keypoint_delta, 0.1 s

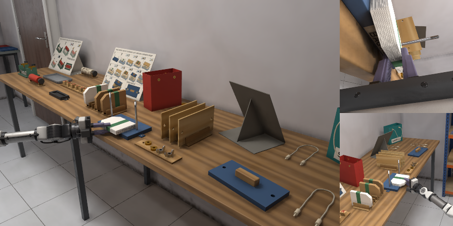R -280 519 1139, 97 0 23, 0 -100 1, 20. Base. Camera 550, 0 37 93, 100 1 0

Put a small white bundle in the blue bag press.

R500500500500510500500488500 B500500500
